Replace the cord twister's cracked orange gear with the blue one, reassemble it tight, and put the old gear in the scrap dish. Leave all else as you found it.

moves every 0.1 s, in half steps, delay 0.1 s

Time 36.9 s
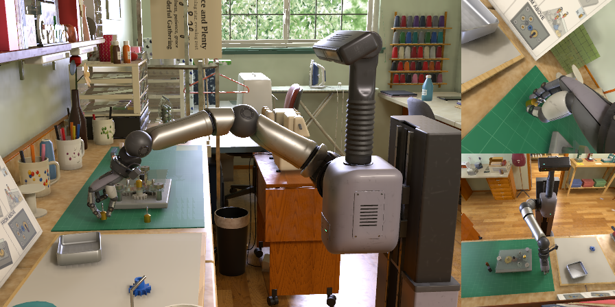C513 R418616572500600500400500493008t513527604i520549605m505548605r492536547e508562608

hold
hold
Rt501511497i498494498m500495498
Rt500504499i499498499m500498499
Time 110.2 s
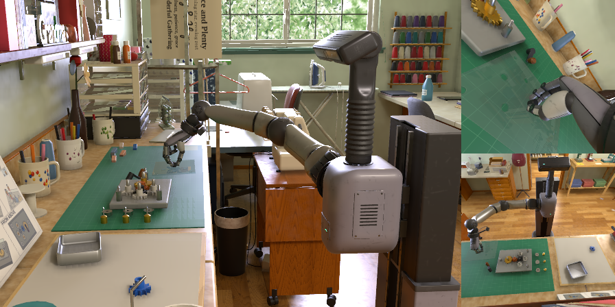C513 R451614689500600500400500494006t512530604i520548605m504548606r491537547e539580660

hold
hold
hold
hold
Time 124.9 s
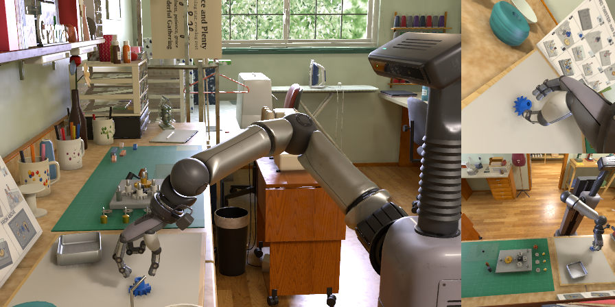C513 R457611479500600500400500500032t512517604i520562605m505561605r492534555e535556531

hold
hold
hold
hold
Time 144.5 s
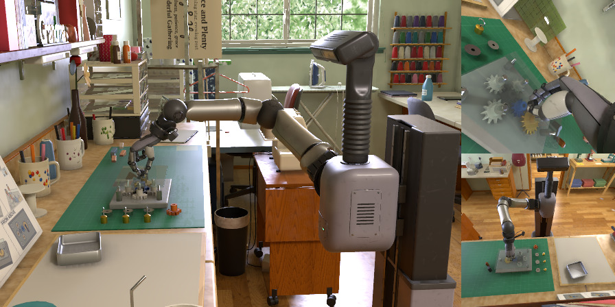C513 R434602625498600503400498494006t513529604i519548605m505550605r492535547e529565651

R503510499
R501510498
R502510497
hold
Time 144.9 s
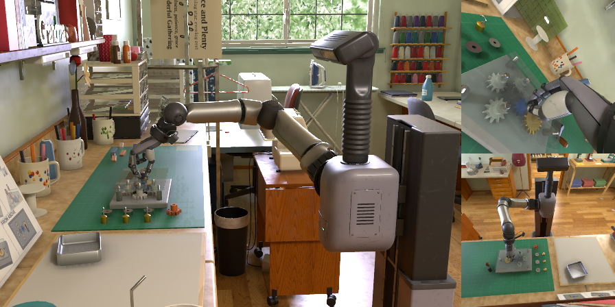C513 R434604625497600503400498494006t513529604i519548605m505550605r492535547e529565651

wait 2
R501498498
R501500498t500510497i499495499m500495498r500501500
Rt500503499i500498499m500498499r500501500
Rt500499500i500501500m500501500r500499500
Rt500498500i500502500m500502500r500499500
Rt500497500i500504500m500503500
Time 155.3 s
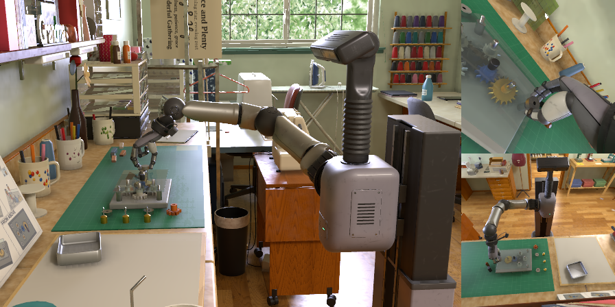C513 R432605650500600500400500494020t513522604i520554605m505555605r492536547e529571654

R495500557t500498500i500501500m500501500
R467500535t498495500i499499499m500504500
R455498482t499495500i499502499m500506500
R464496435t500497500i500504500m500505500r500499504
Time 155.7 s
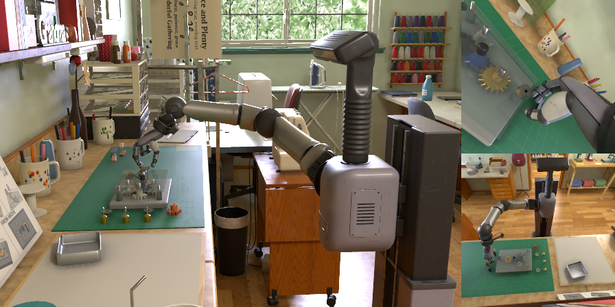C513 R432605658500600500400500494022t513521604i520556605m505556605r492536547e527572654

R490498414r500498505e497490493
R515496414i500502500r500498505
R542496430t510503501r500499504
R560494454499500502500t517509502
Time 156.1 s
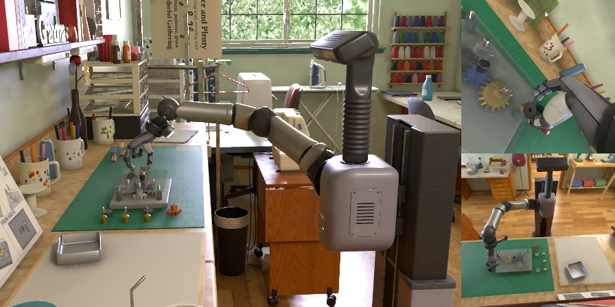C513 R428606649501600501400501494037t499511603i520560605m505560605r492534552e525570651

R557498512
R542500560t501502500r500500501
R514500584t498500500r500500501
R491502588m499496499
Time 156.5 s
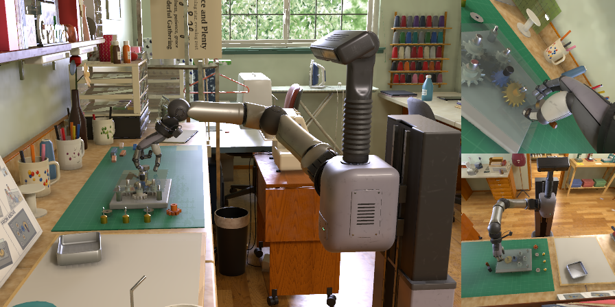C513 R436605645499600500400499493031t515519605i520561605m506564606r492534554e533571657

R465502570m498488498
R447500536i497492500
R445496478i499495500m500499500
R458498433
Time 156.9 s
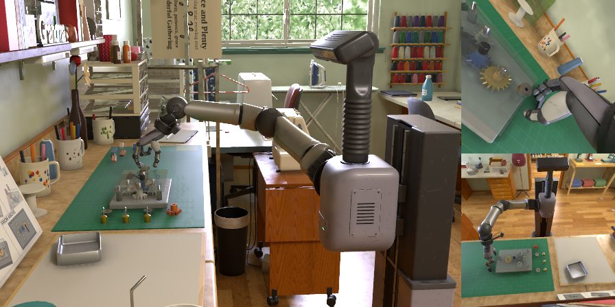C513 R432605658500600499400500494030t513518605i520562605m505560605r492534555e528572654

R488498415i500500499e497490491
R514498415i500501500
R542496430t510503500i500501500
R559496455t516509501
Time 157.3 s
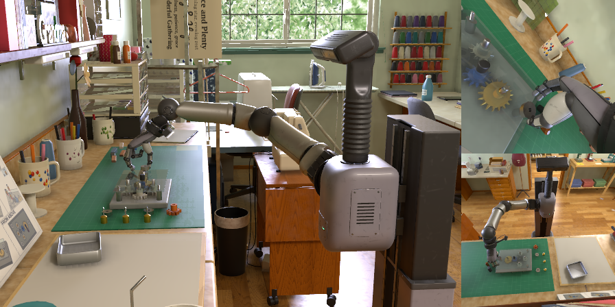C513 R428605649500600500400500494037t500510604i520560605m505560605r492534555e525570651

R557500512t508508500
R542500560t501502500
R515500582t498500500
R491502588r500500501
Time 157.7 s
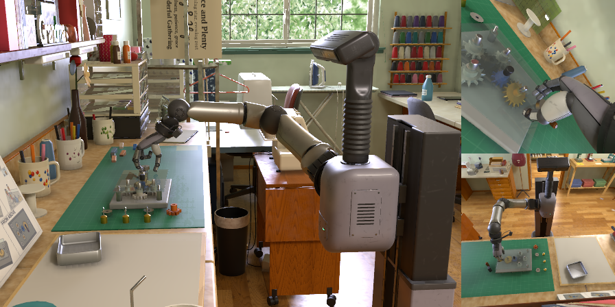C513 R436605645499600500400499493031t515519605i520561605m506564606r492534555e533570656

R465502570m497488498
R447502536i498492499m499492498
R444496479m500498500
R460498434i500499500m500501500
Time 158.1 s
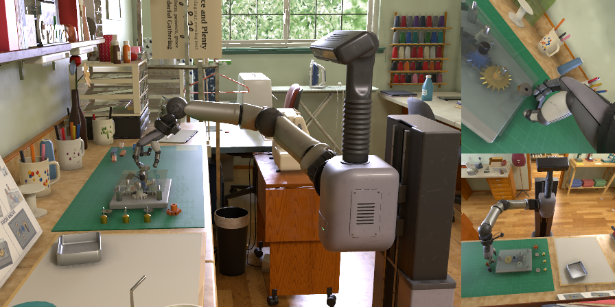C513 R432605658500600499400500494029t513518605i520562605m505559605r492534556e528572654

R488498415e495488489
R515498414e517486507
R541496429t510503501e541492528
R559496455t516509501
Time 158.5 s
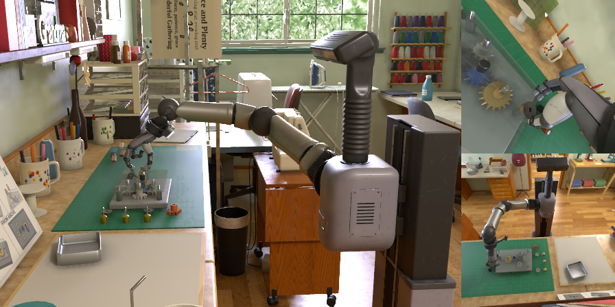C513 R428606649500600500400500494037t500510603i520561605m505560605r492534556e525570651

R556500514
R542500560t501502500
R515500582t498500500
R491500588
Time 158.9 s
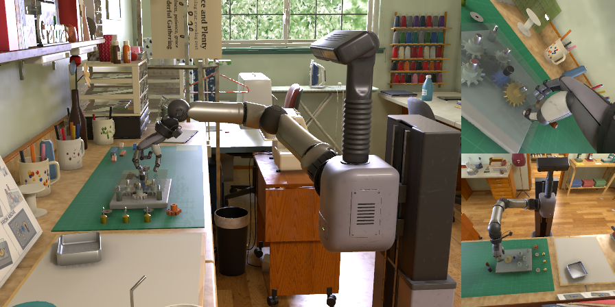C513 R436605646499600500400499493031t515519605i520561605m506564606r492534556e533570656

R465502570m498488498
R447500536i497492499
R445498478m500499500
R460498434i500499500
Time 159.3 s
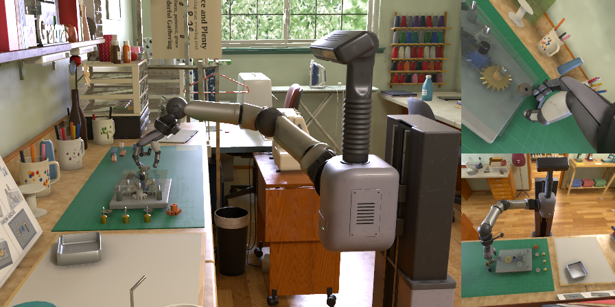C513 R432606658500600499400500494029t513518605i520561605m505560605r492534556e528571654

R488498415
R514498415
R541496429t510503500e543488526
R559496455t516509501e559500542
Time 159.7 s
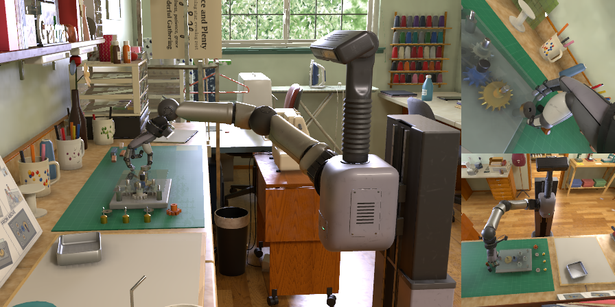C513 R428606649500600500400500494037t500510604i520560605m505560605r492534556e525569650

R557498512t508508500
R542500560t501502500
R515500582t498500500
R491500588
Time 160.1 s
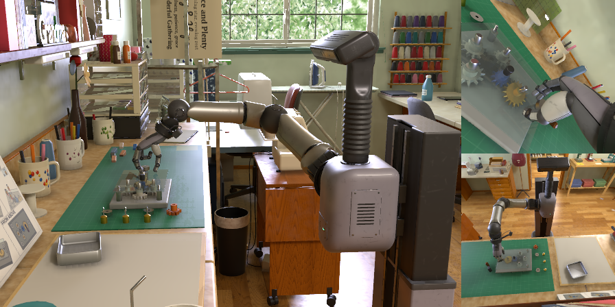C513 R436605646499600500400499493030t515519604i520560605m506564606r492534556e533570656

R465502570m497488498
R445502538i497492499m499491498
R445498478m500498500
R460498434i499499500m500501500
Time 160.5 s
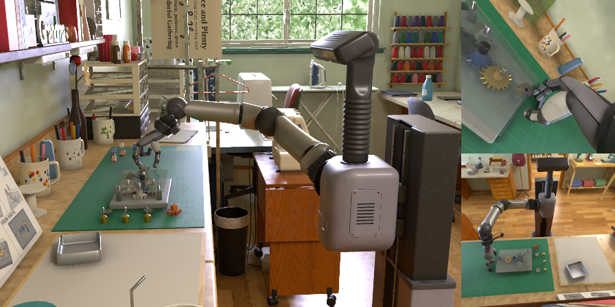C513 R432606658500600499400500494029t513518604i520561605m505559605r492534556e528571654

R489498413
R514496415i500501500e518484505
R541496429t510503501e543488526
R558496457t515509501e559498542
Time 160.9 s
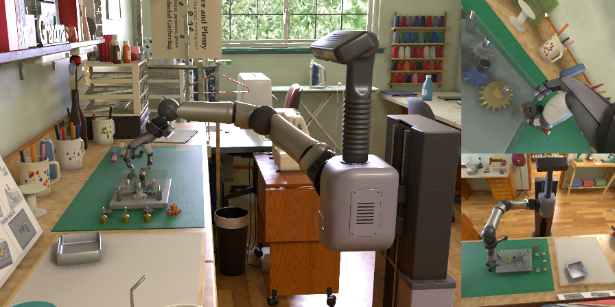C513 R428606649500600500400500494037t501510603i519560605m505560605r492534556e525569650

R556498514t508507500
R542500560t501502500
R515500582t498500500
R491502588
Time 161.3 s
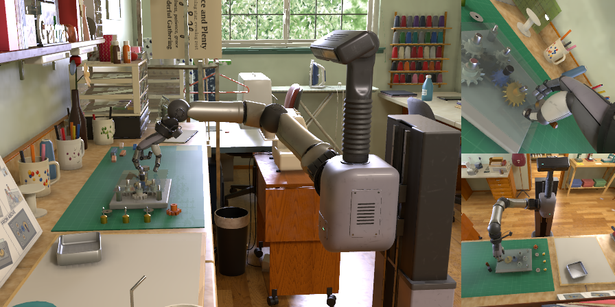C513 R436605646499600500400499493031t515519605i520561605m506564606r492534556e533569656

R465502570m498488498
R447500536i498492500
R445496478i499495500m500499500
R461498433i500499500
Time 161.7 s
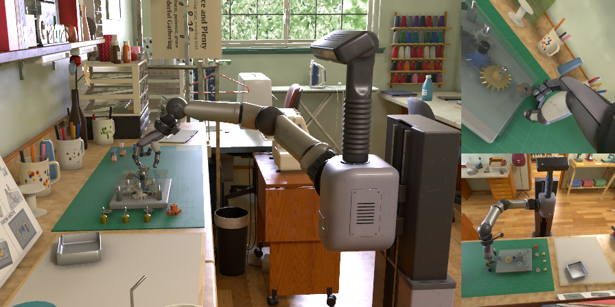C513 R432606658500600499400500494030t513518605i520562605m505560605r492534556e528571653

R489498413
R514498415e518484505
R542496430t510503500
R558496457t515509501
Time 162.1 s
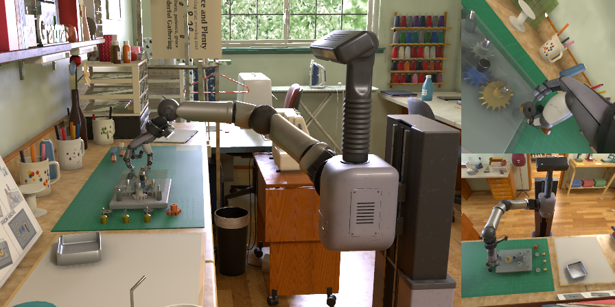C513 R428606649500600500400500494037t501510604i520560605m505560605r492534556e525568650

R557498512
R542500560t501502500
R515500582
R490502590t498499500
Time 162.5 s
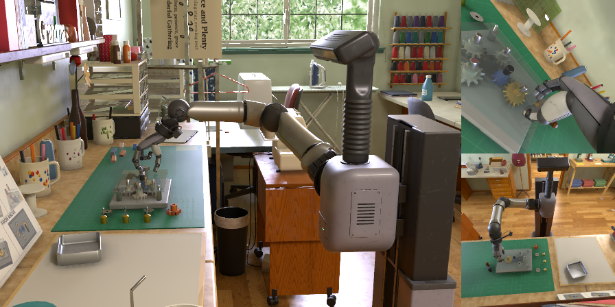C513 R436605645499600500400499493031t515519605i520561605m507565606r492534556e533568656

R465504570m497488498
R447502536i497492499m499492498
R445498478i499495499m500498500
R461498440i500499500m500501500
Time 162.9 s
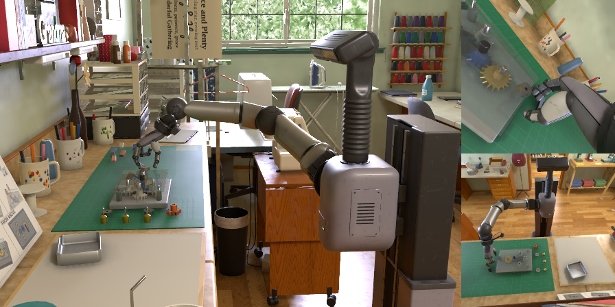C513 R432606658500600499400500494030t513518605i520561605m505560605r492534556e528570653

R501498445
R535496470e537496527
R538496482t507502500
Rt509502500
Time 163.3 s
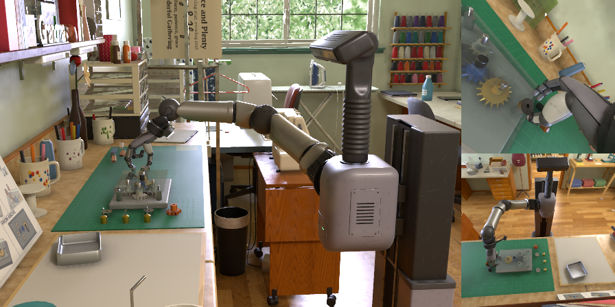C513 R429606652500600500400500494031t506517604i520561605m505560605r492534556e526569651

R511498495
Rt501500500
Rt499500500
hold
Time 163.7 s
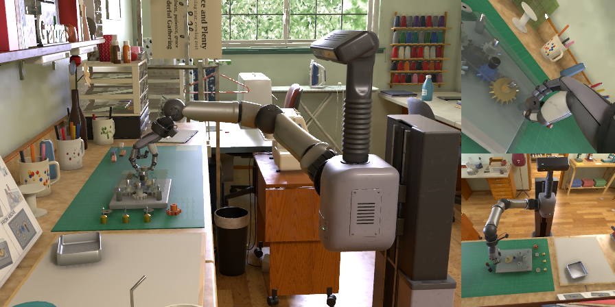C513 R432606650500600500400500494029t515518604i520561605m505560605r492534556e529569653

Rt499500500
hold
R501496498
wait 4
Rt499504500i500495500m500496500
hold
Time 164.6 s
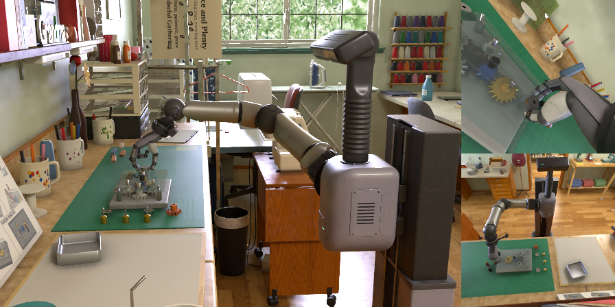C513 R432606650500600500400500494029t513518604i520561605m505560605r492534556e529569654

Ri500495500m500496500
Rt500503500i500499500m500496500
Rt500499500m500496500
Rt501500500i500498499m501500500
Rt501509498i499493498m500497498r500500499
Rt502518495i499489497m500493497r500500497
R502498497500524500500m500492497
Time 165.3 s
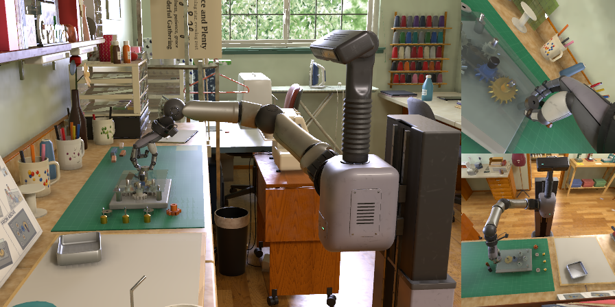C513 R432606650500600500400500494022t513521604i520557605m505556605r492534556e529569653

R502498497500564500500t501517495
R502498497500600500500t501517495i498489497r500500498
R502496497500620500500t503519494i498489497m499492497r500500498
R501496498502622501500t506521493i498489497m499490496r500500498e466448429
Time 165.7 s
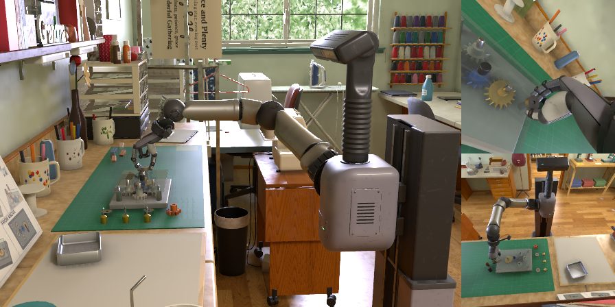C513 R432606650501600500402501521019t510523604i521555605m506555605r492534553e530564651

R503496499502612501500t508523492i498487496m499489496r500500498
R503496499503586502500r500500498
R501496498502552501500i497488496r500500498
Rt510523491r500501498
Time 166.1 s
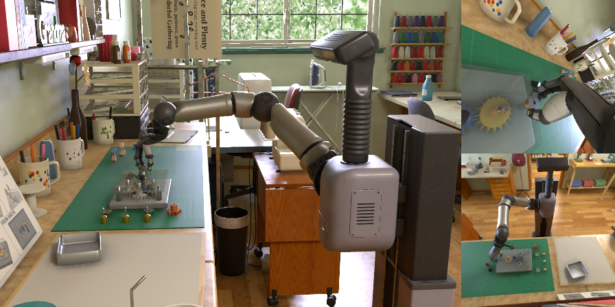C513 R432606650500600499434501575017t508524604i521554605m505554605r492534550e524557640

hold
Rt512524491r500501499
hold
Rt510518494i498491497m500492497r500501499
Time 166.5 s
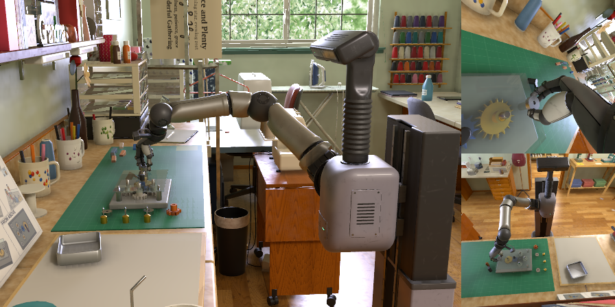C513 R432606650500600500441500581017t507524604i521554605m505554605r492535548e522557638

Rt503506499i499497499m500497499r499500500
Rt500499500i500501500m500501500r500499500
Rt500498500i500502500m500502500r500499501
Rt500497500i500503500m500503500
Rt501497500i500504500m500504500
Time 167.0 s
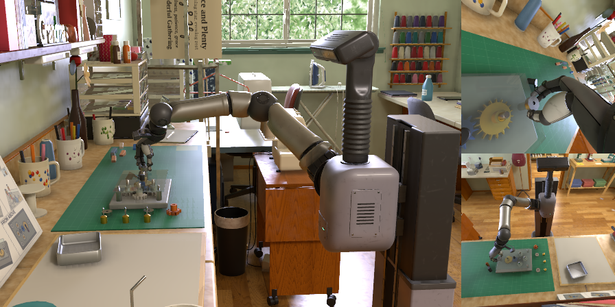C513 R432605650500600500441500581021t507521604i521555605m505556605r492534548e522557638

Rt503496500i500504500r500500503
Rt504498500i499503500m500503500r500499505
Rt504499500i499502500
Rr500500504
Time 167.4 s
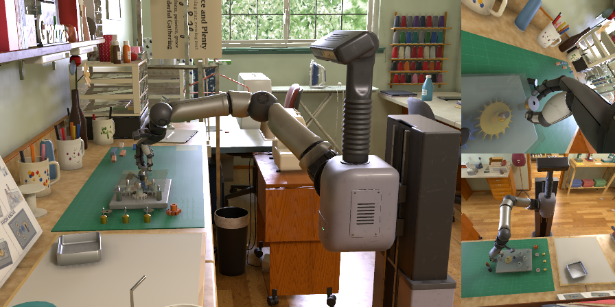C513 R432605650500600500442500581029t509518604i521559605m505560605r492534551e522557637

R503498499500494500500t502500501
R503498499500464500500
R503498499500426500500r500500501e537520559
R501498498500398500500
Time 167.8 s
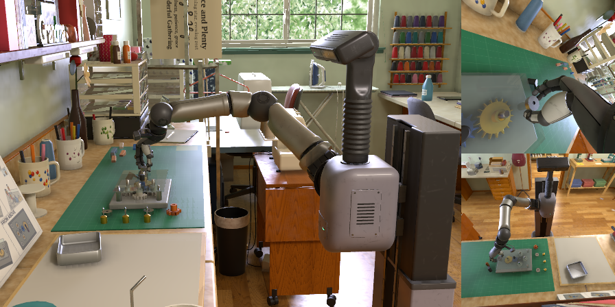C513 R432605650500600500438500578030t512518604i520560605m505561605r492534555e523557639

R503498499500386500500
R501498498499384502500
R501498498501388503500
R500498500501420503500
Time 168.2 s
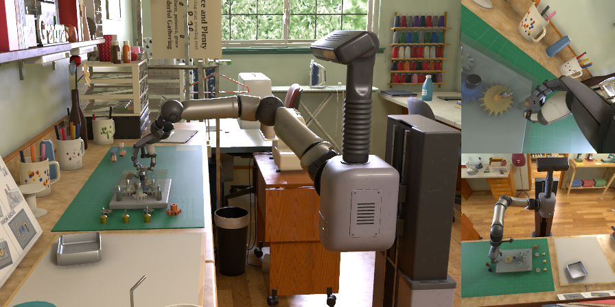C513 R432606650501600500404501529030t512518605i520560605m505561605r492534555e529563650

R502496501501456503500
hold
hold
hold
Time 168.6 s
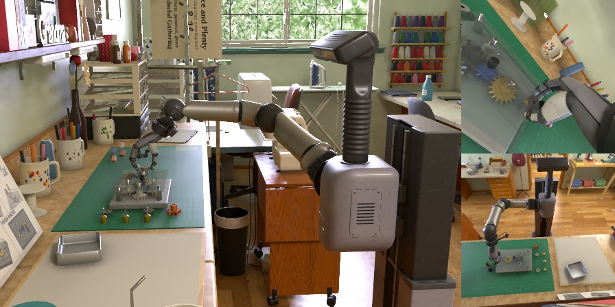C513 R432605650500600500400500494030t512518605i520560605m505561605r492534555e530568653

R501500498
Rt500506500i500495500m500496500
hold
Rt500506500m500496500
Rt500501500i500497500m500495500
